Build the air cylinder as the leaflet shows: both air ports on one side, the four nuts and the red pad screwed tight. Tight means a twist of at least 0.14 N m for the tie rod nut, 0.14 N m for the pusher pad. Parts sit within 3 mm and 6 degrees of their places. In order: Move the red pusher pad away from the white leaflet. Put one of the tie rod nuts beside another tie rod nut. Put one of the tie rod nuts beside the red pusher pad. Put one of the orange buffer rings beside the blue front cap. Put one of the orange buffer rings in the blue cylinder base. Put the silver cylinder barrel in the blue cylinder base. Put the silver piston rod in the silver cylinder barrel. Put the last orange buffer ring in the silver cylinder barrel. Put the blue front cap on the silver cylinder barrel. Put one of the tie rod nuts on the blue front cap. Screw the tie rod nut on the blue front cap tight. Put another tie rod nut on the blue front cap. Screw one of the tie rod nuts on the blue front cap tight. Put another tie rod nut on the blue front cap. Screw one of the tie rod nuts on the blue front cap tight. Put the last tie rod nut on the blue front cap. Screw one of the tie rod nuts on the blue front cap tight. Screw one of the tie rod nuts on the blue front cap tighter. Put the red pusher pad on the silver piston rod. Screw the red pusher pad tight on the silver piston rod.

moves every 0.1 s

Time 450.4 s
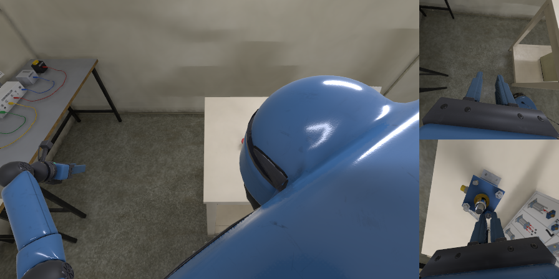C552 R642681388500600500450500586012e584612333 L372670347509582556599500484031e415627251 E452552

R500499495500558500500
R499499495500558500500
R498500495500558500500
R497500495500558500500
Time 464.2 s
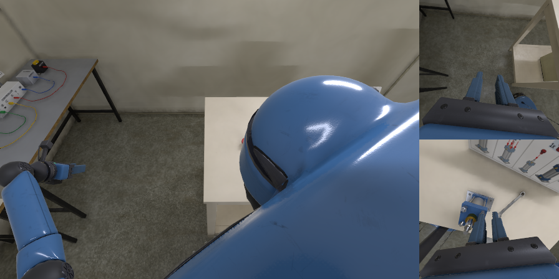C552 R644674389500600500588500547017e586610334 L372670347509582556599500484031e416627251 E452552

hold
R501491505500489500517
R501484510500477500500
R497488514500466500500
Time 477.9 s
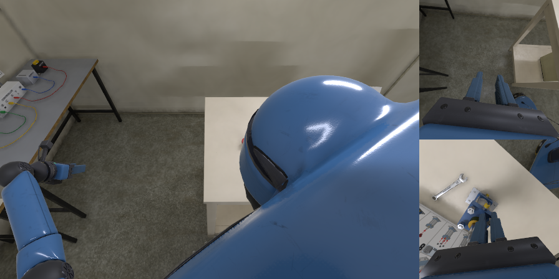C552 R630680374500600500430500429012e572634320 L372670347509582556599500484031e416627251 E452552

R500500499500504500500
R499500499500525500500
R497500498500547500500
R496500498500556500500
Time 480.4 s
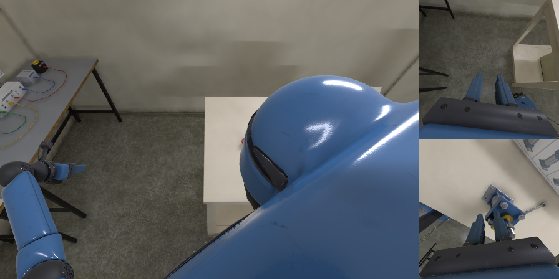C552 R626680376499600499571501571026e570634322 L372670347509582556599500484031e416627252 E452552

hold
R502500504
R500501502500498500500
R494500503500487500500
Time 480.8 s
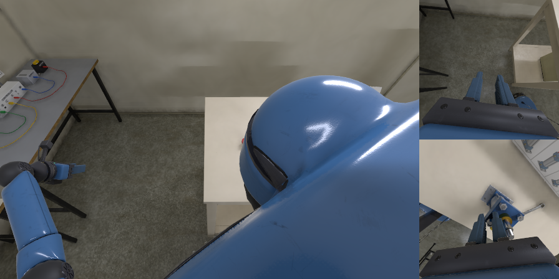C552 R626680377500600500570500572017e570634321 L372670347509582556599500484031e416627251 E452552

R489500504500474500500
R488500500500459500500
R491500493500447500500
R496500489500443500500
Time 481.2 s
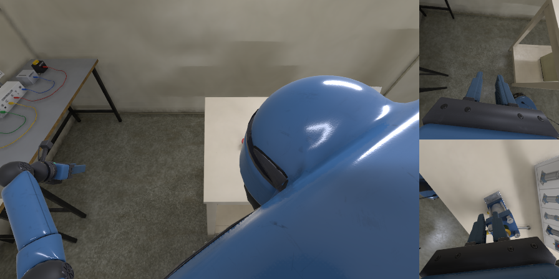C552 R622680377500600500528500596018e567636320 L372670347509582556599500484031e416627251 E452552

R501500486500442500500
R505499486500442500500
R507499488500442500500
R509500491500442500500
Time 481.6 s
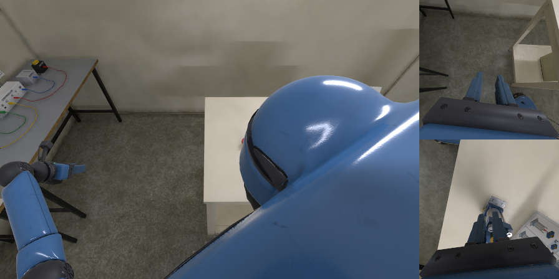C552 R623680371501600500434500575018e567638317 L372670347509582556599500484031e416627252 E452552

R511500493500442500500
R512500495499442500500
R513500498499442500500
R512499502500442500500
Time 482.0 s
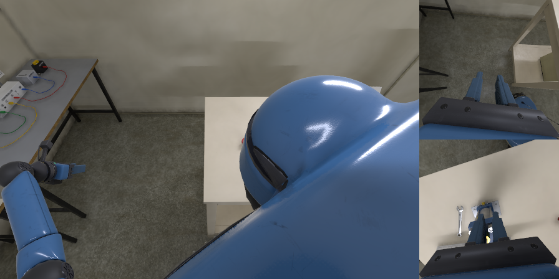C552 R628680369500600500400500507018e570636317 L372670347509582556599500484031e416627251 E452552

R510499506500444500500
R503500511500454500500
R497500513500467500500
R495500508500482500500
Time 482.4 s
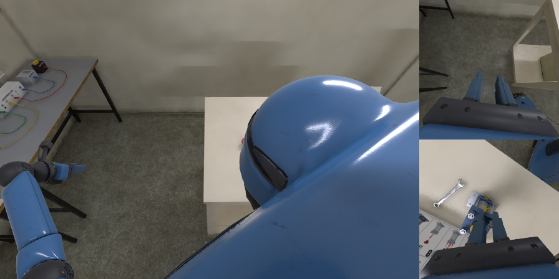C552 R630680373500600500426499432018e572633320 L372670347509582556599500484031e415627252 E452552

hold
hold
R500500501
R501500501501500500482
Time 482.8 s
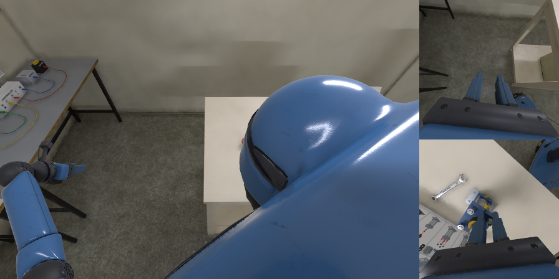C552 R630680374500600500430500429018e572633320 L372670347509582556599500484031e416628252 E452552

hold
hold
hold
hold
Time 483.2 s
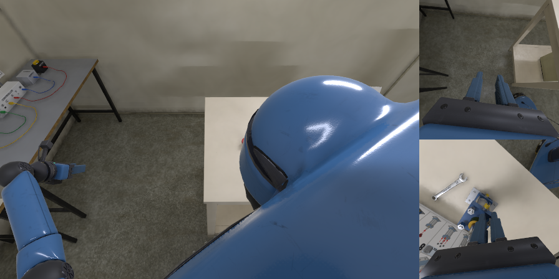C552 R630680374500600500430500429013e572633320 L372670347509582556599500484031e416628252 E452552

hold
R500500500500505500500
R499500499500525500500
R497500499499547500500
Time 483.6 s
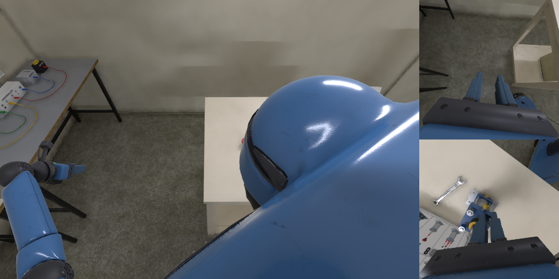C552 R630680374500600500424500435012e572634320 L372670347509582556599500484031e416628252 E452552

R496500499499557500500
R496500499500558500500
R496500500500558500500
R496500501500558500500
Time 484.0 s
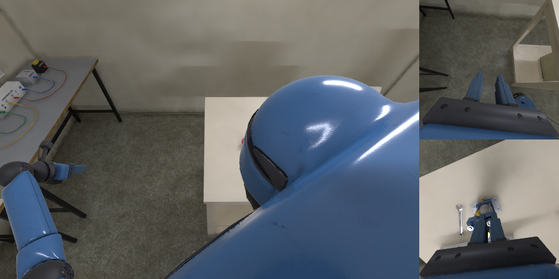C552 R628680373500600500403500525012e570635319 L372670347509582556599500484031e416627251 E452552

R496500502500558500500
R497500503500558500500
R498500504500558500500
R498500505500558500500
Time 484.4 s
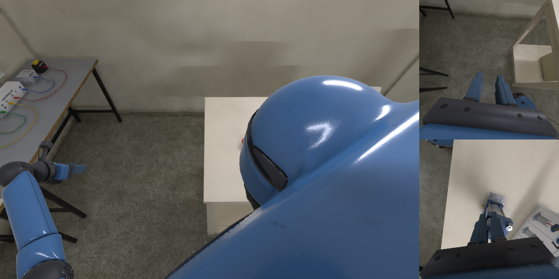C552 R626680375500600500459500591012e570635320 L372670347509582556599500484031e416627252 E452552

R499500505500558500500
R500500505500558500500
R501500505500558500500
R502500504500554500500
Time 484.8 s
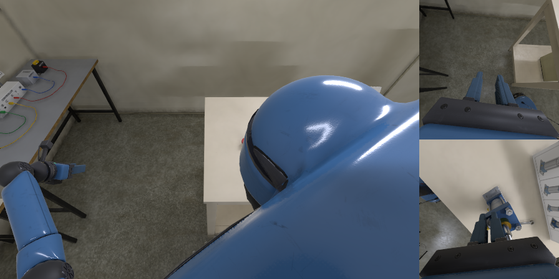C552 R626680376499600499546501589012e570634321 L372670347509582556599500484031e416628252 E452552

R502500503500533499500
R501500501501511499500
hold
R500500501500500500500
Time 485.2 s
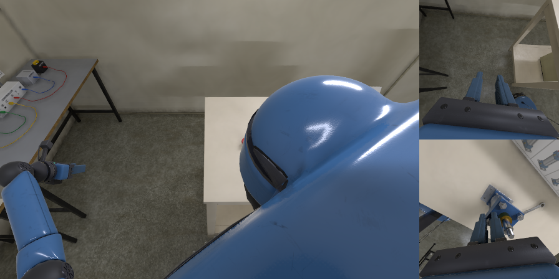C552 R627680377500600500570500571012e571634322 L372670347509582556599500484031e416628252 E452552

hold
hold
R500500501500500500514
R500500501500500500506
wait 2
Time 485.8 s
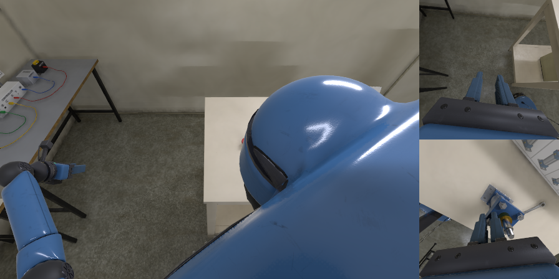C552 R627680377500600500571500571016e571634322 L372670347509582556599500484031e416628252 E452552

hold
hold
R499500501500497500500
R494500503500487500500
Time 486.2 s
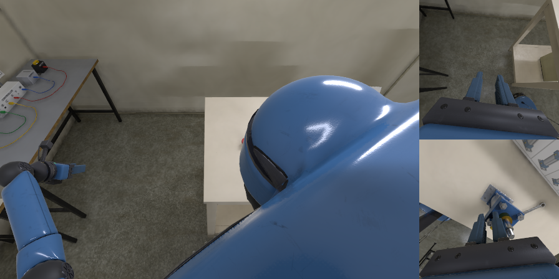C552 R627680377500600499570500572018e571634322 L372670347509582556599500484031e416628252 E452552

R489500505501474500500
R488500499500459500500
R491500492500447500500
R496500488500443500500
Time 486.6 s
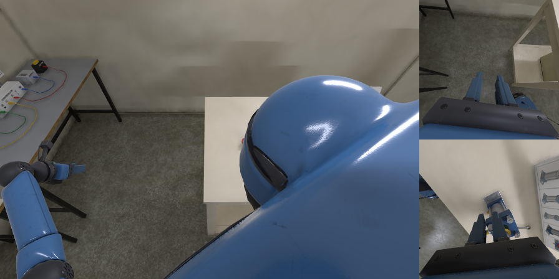C552 R623680377500600500529500596018e567636320 L372670347509582556599500484031e416627251 E452552

R500500486500442500500
R505499487500442501500
R507500488499442500500
R509501491499442500500
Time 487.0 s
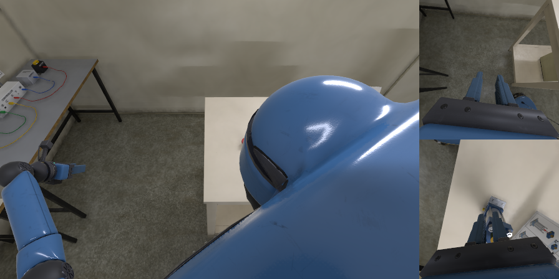C552 R623680372500600500443500582018e567638317 L372670347509582556599500484031e416627252 E452552

R511501493500442500500
R513499496500442500500
R513499498500442500500
R512499502500442500500
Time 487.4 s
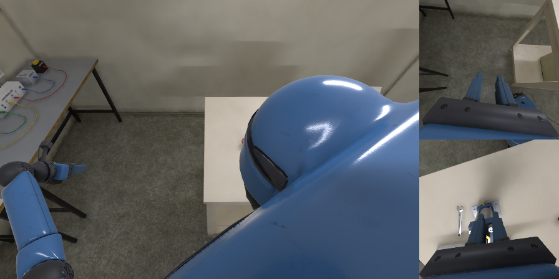C552 R629680369500600500400500496018e570636317 L372670347509582556599500484031e416627251 E452552

R510499506500444500500
R503500511500454500500
R497500513500467499500
R496500508500482499500
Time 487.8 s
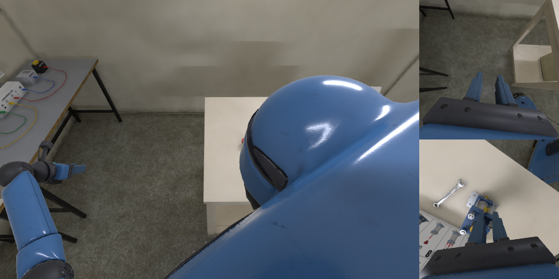C552 R631681373500600500426500432017e572634320 L372670347509582556599500484031e415627252 E452552

hold
hold
hold
R500499502501501500482
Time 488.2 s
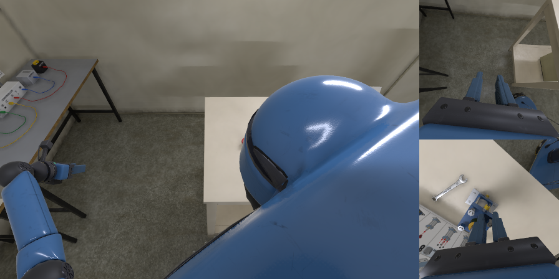C552 R630680374500600500430500429018e572633320 L372670347509582556599500484031e416628252 E452552

hold
R499499502500500500500
hold
R499500501500504500500
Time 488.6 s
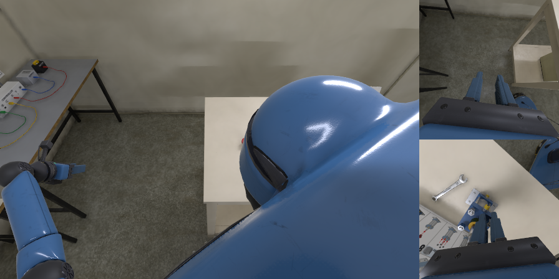C552 R630680374500600500430500429012e572633321 L372670347509582556599500484031e416628252 E452552

R498500500501525500500
R497500500501548500500
R496499500500558500500
R496499501500559500500
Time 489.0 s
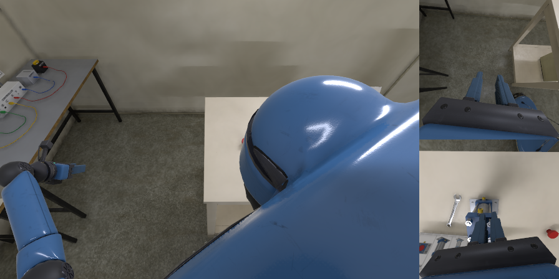C552 R629680373500600499400500491012e571634320 L372670347509582556599500484031e416627252 E452552

R496499503501559500500
R496499504501559500500
R497499505501559500500
R498499506501559500500
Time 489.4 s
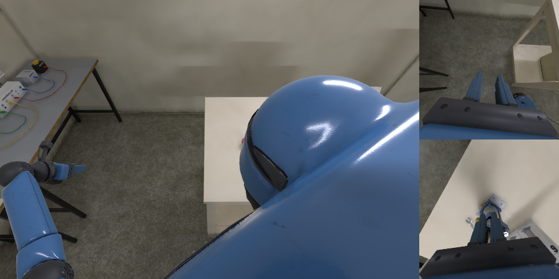C552 R627680374500600499431500572012e570635320 L372670347509582556599500484031e416628252 E452552

R499499506501560499500
R500499506500560499500
R501499506500559500500
R502499506501559499500
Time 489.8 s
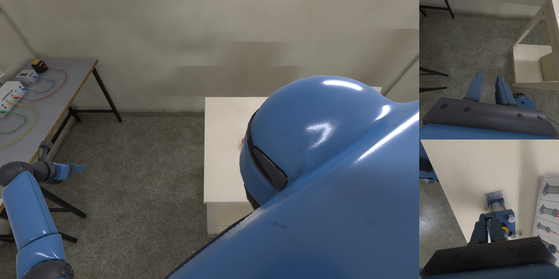C552 R626681376499600499513501599012e570634321 L372670347509582556599500484031e416627251 E452552

R503499506501559499500
R504499505501555499500
R503499503501535499500
hold
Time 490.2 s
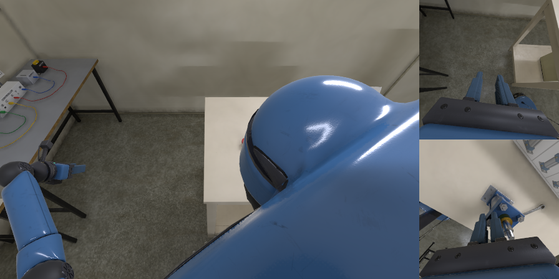C552 R627681377499600500569501573012e571634322 L372670347509582556599500484031e416627251 E452552

hold
hold
R502499500500501500514
R502499500500501500507
hold
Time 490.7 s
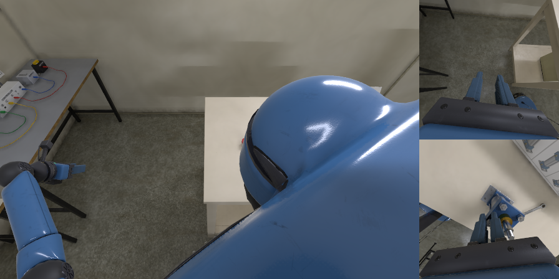C552 R627681377499600499570501571012e571633322 L372670347509582556599500484031e416627251 E452552

hold
hold
hold
R498501502500493499500
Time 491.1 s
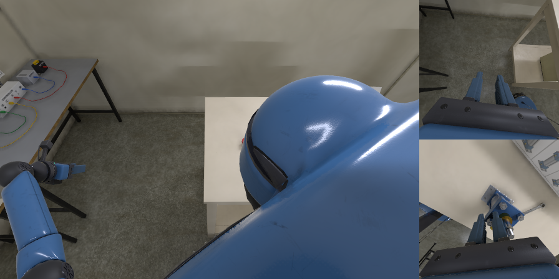C552 R627680377499600500570501571018e571633322 L372670347509582556599500484031e416628252 E452552

R491501505500481499500
R487501504501467500500
R488501497500453501500
R492500490500444500500
